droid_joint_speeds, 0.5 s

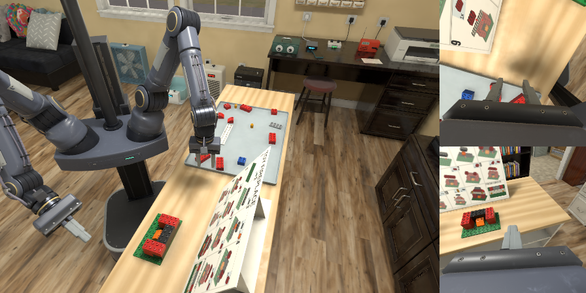R joints -19 41 -20 108 -66 -32 32, 578 -46 127, 61 59 -53, 69 -72 0, 0. L joints 27 15 5 117 -29 44 -22, 359 354 88, 0 0 -100, -35 -94 0, 43. Torso joints 530. Base. Camera 1012 210 765, -72 22 -66, 29 96 0

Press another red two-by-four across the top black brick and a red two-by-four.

[0.00, 0.00, 0.00, 0.00, 0.00, 0.00, 0.00, 0.99, 0.36, -0.06, -0.18, 0.03, 0.12, -0.17, -0.45, 0.61, 0.000, 0.000, 0.000, 0.000]
